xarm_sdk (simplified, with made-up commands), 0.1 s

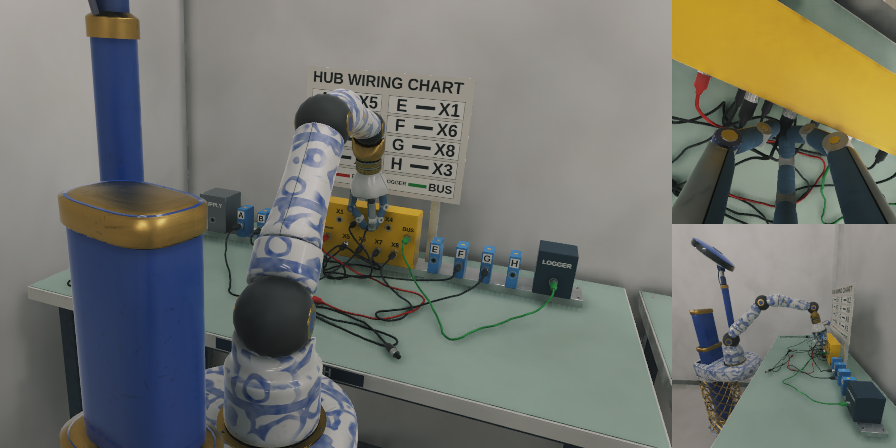R 658 188 128, 24 4 -97, 14 -99 -1, 6, tips 0 -13 147, 5 9 145, -5 7 144. Base. Camera -490 -432 545, 81 50 -31, 54 -84 6
arm.set_servo_cartesian([658.5, 187.7, 127.8, -179.5, -14.3, 7.8])
arm.set_gripper_position(33)
arm.move_thumb(0.0, -13.4, 146.7)
arm.move_index(4.9, 9.3, 144.7)
arm.move_middle(-5.1, 6.7, 143.8)
base.move(0.0, 0.0, 0.0)

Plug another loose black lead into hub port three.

arm.set_servo_cartesian([657.2, 186.3, 127.6, -179.5, -14.2, 7.7])
arm.set_gripper_position(116)
arm.move_thumb(0.0, 12.6, 130.3)
arm.move_index(-18.3, -10.2, 122.7)
arm.move_middle(16.9, -9.6, 123.8)
